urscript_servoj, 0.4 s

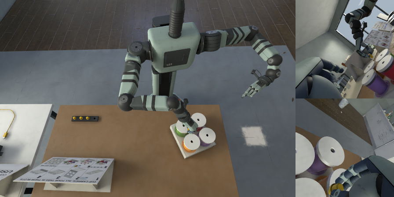R joints 81 24 100 106 67 28 -59, 475 17 203, 0 -1 -100, 74 67 -1, 8, tips 13 28 104, 18 49 106, 3 48 105, -11 42 102. L joints 117 109 59 101 44 -58 -136, 357 376 256, 29 -55 -78, -37 69 -63, 61, tips 13 11 103, 13 -89 104, 6 -36 62, -8 -34 56. Torso joints 800. Base. Camera 734 -228 1106, -48 4 -87, 17 98 -5
servoj([1.4194, 0.4198, 1.7422, 1.8568, 1.1768, 0.4856, -1.0344]) # right
rq_move(230) # right
set_thumb([0.013, 0.028, 0.104]) # right
set_index([0.018, 0.049, 0.106]) # right
set_middle([0.003, 0.048, 0.105]) # right
set_ring([-0.011, 0.042, 0.102]) # right
servoj([2.0432, 1.9056, 1.0280, 1.7689, 0.7602, -1.0060, -2.3726]) # left
rq_move(63) # left
set_thumb([0.013, 0.011, 0.103]) # left
set_index([0.013, -0.089, 0.104]) # left
set_middle([0.006, -0.036, 0.062]) # left
set_ring([-0.008, -0.034, 0.056]) # left
set_torso([0.800])
set_base([0.000, 0.000, 0.0000])

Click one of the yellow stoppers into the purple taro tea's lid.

servoj([1.4531, 0.0848, 1.7113, 1.4016, 1.0690, 0.4165, -1.2355]) # right
rq_move(255) # right
set_thumb([0.015, 0.043, 0.099]) # right
set_index([0.017, 0.036, 0.101]) # right
set_middle([0.004, 0.043, 0.103]) # right
servoj([2.0439, 1.9081, 1.0292, 1.7748, 0.7606, -1.0019, -2.3712]) # left
rq_move(64) # left
set_thumb([0.014, 0.010, 0.103]) # left
set_base([0.000, 0.000, 0.0001])
